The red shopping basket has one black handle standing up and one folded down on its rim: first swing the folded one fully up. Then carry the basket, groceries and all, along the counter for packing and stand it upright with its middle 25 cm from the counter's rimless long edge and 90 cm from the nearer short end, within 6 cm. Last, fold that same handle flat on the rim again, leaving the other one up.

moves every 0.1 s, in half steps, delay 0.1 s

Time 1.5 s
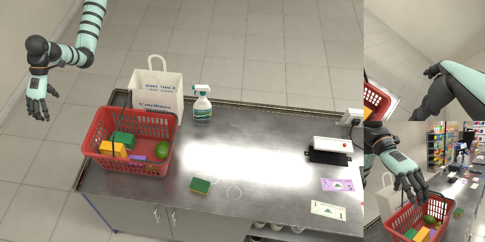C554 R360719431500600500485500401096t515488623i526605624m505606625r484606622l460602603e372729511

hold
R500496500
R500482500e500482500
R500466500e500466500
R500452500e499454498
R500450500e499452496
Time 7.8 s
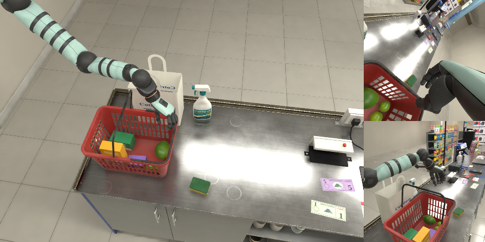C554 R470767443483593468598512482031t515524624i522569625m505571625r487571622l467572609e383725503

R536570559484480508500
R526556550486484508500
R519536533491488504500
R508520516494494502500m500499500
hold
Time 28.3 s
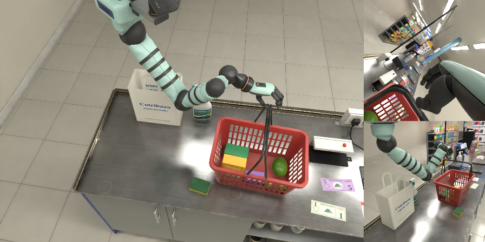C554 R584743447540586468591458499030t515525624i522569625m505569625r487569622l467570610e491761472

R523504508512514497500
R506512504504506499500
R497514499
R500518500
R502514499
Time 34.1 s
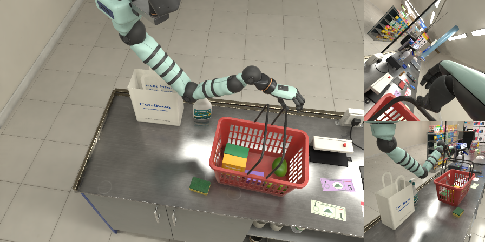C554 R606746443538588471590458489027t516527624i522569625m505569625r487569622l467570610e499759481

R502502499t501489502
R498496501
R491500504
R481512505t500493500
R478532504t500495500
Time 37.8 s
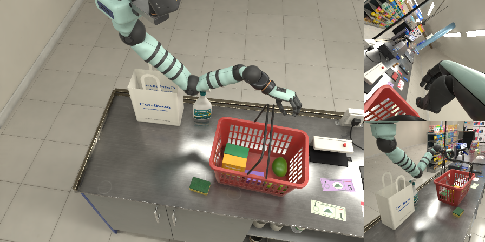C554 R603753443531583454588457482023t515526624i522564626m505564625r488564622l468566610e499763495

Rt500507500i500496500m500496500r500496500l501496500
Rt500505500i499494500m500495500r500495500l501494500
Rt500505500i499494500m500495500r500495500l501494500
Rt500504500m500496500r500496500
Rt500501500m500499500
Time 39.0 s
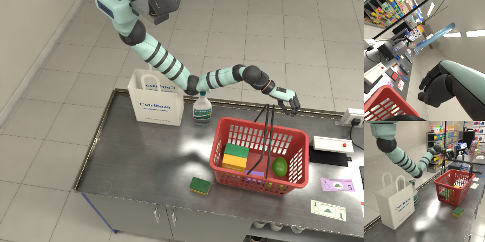C554 R603753443531583454588457482005t515537624i521557625m505557625r488557622l470559610e499763495

R491432504t500493500i501507500m500507500r499507500l499506500
R473426508t500490500i501510500m500510500r499509500l499506500
R446466515t500491500i501509500m500509500r499509500l499507500
R433500520l499506500
R443506518
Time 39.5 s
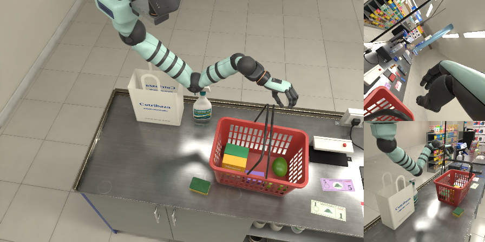C554 R591741447532583454588456482028t515525624i522569625m505569625r487569622l467568610e502761497

R463510510
R484520502501500502500
R497526499
R504522499
R504516500
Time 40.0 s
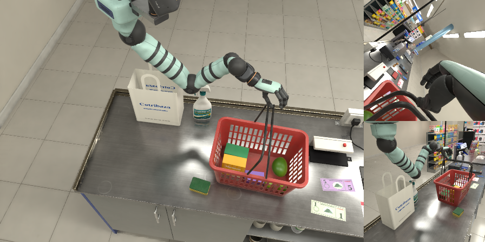C554 R588746447531583455588457482029t515525624i522569625m505569625r487569622l467569610e498765498

R502508499
R507502497
R517498495
R529498491
R537502490
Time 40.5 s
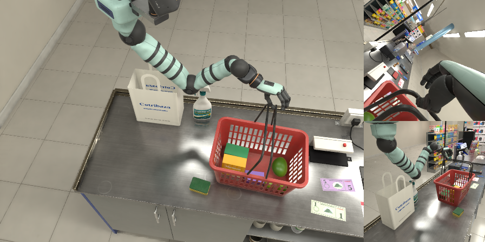C554 R593747446531583455588457482029t515525624i522569625m505569625r487569622l467569610e498764497

R541508490
R543510489
R539508489
R528508493
R510512498
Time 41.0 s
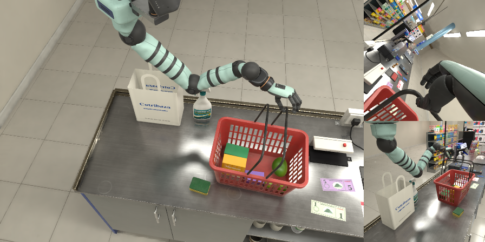C554 R603749444531584455589457482029t515525624i522569625m505569625r487569622l467569610e501761495

R492514501
R486514501t500505500i500497500m500496500r500497500l501496500
R493510498i500495500m500495500r500495500
R499504498
Rt500504499i500499500m500499500
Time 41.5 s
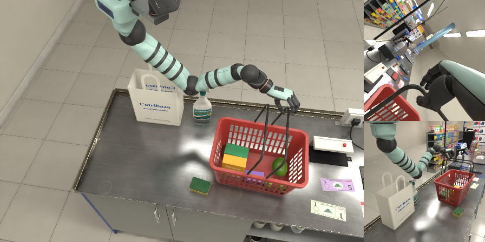C554 R601752443531583455588457482021t515529624i522565625m505565625r488565622l468566610e498763495

R500502500t501508498i500497499m500498499
Rt500502500i500497500m500498500r500498500l501498500
R500500500t500502501i500496500m500495500r500495500l501494500
Rt500501501l501494500
Rt500503500i500496500m500495500r500495500l501495500
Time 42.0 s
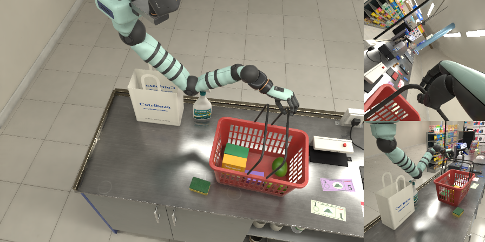C554 R601752443531583455588457482011t515534624i522561625m505560625r488560622l469560610e498764495

Rt500501500i500499500m500499500
Rt500505498i500497499m500499499
Rt501510497i500496499m500498499
Rt501511497i500495499m500497499r500496500l501497500
hold
Rm500496499
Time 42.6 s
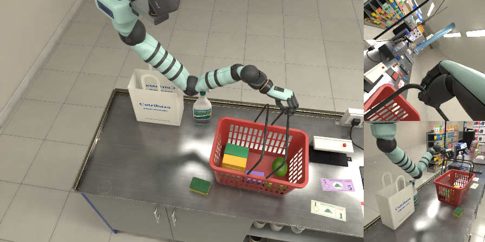C554 R601752444531583455588457482005t515538624i521557625m505559625r489555622l470556610e498764495

Ri500496498m500495498r500498500l500498499
Rt501509497r500498499
Rt501510497i500496499
R504500499
R519504495498502501500
R538512492496504501500
R555522487495504504500
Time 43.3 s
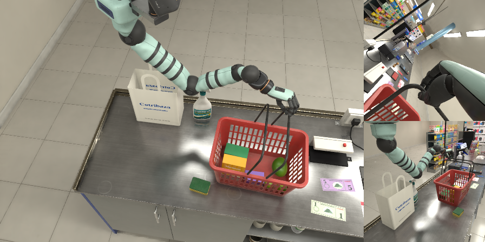C554 R604753443530583453589457482005t515538624i521556625m505558625r489554621l470554609e500761495

R565534485493506505500
R567544484493506505500
R565552485493506505500
R559560486491504504500
R553566488489502504500
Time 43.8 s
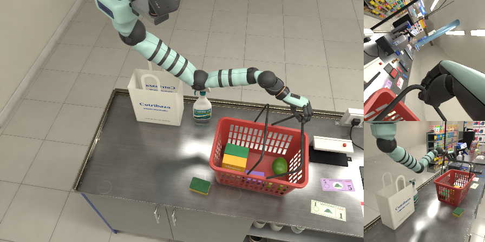C554 R622766438523581446590461480002t515539624i521554624m505558625r489554621l470554609e510750494

R543566489489502504500m500495499r500499500l500499500
R534562493491502504500m500495498
R524558495489498500500
R516554496488494498500t500507498m500496498
R508546499490494497500t500503499m500499500r500499500
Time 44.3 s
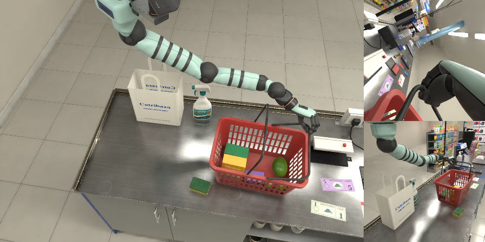C554 R631783436522575438591461485000t516541623i521553624m505557625r489555622l471553609e518739494

R504534500492494497500t500498500i500501500m500501500r500501500l500501500
R503526501493496498500
R502518499496498500500t500497500i500502500m500501500r500501500l500502500e509480496
R500510500m500501500r500501500l500502500e497504499
R494508500t500497500i500503500m500503500r500503500l499503500e487520501
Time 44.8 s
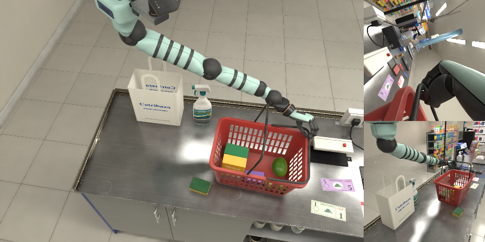C554 R632789436525571434591459490004t515538623i521555624m505559625r488556622l470555609e520736493

R496502501t500493501i501507501m500506500r499508500l499507500e490516502
R496502501500500500500t500489501i501513501m500510499r499508499l498512500e494508500
R500500500t500489501i501514501m500510499r499509499l498510501e497502499
Ri501508501m500505500r499508500l498509500e499498498
Rt500496500i500502500l499505500
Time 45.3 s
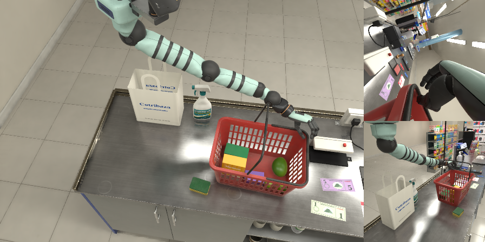C554 R631790436525571435591459490030t515526624i523571625m505571625r487568621l468568609e519738493

R500498500t500499500i500499500m500498500r500502500l500502500
R501490504t500496500i500502500m500502500r500504500l499504500
R501478508t500499500i500501500m500501500r500501500l500501500
R503464514t500496500i500504500m500504500r500504500l499504500
R504452516t500499500i500501500m500501500r500501500l500501500
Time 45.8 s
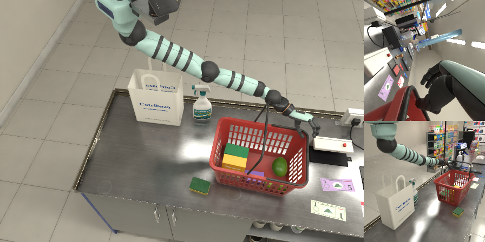C554 R631786437525571435591459490034t515523624i523571625m505572625r487572622l467572609e517742494

R503436518t500495500i500504500m500504500r500504500l499504500
R495426519t500493500i501506500m500506500r499506500l499506500
R488422518t500490500i501509500m500509500r499509500l499507500
R481422512t500489500i501510500m500511500r499511500l498510500
R475422508t500489500i501511500m500511500r499511500l498510500
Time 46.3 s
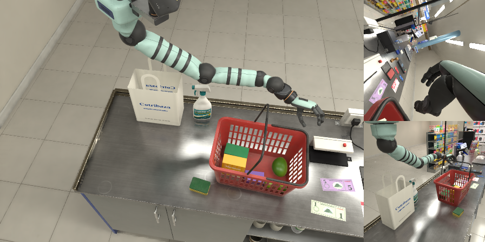C554 R629765442525571435591459490055t515512624i524582625m505582625r486582622l465582609e514747498

R473426508t500489500i501511500m500511500r499511500l498510498
R479438506t500489500i501511500m500511500r499511500l498508497
R484456504t500488500i501511500m500511500r499511500l498508497
R493476503t500489499i501509500m500511500r499511500l499507497
Rt500491498i501506500m500510500r499509500l499506497
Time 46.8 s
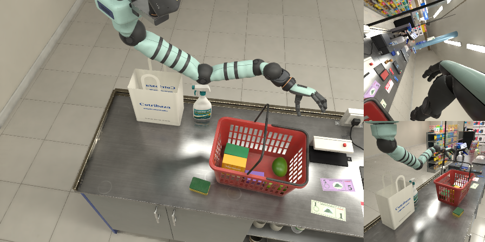C554 R624751443525571435591459490089t515495625i525599626m505598625r485599622l462596606e513748499

Ri501505499l499505498
hold
Rr500501500
Rt500499500
hold
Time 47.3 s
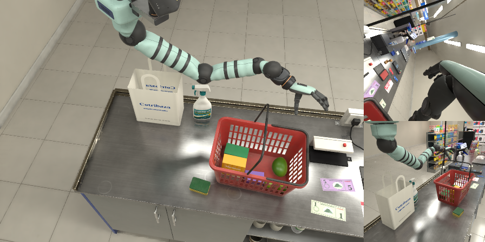C554 R624751444525571435591459490096t515488623i526604625m505606625r484606622l460602603e513748499

hold
hold
hold
hold
hold
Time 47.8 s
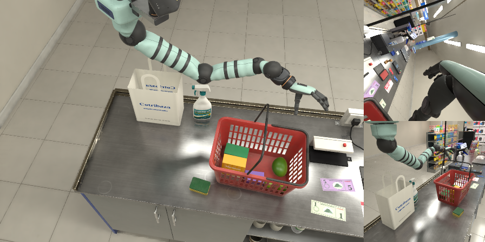C554 R624751443525571435591459490096t515488623i526604625m505606625r484606622l460602603e513748499

hold
hold
hold
hold
hold
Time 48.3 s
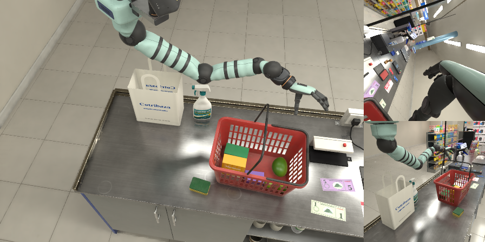C554 R624751443525571435591459490096t515488623i526604625m505606625r484606622l460602603e513748499

done
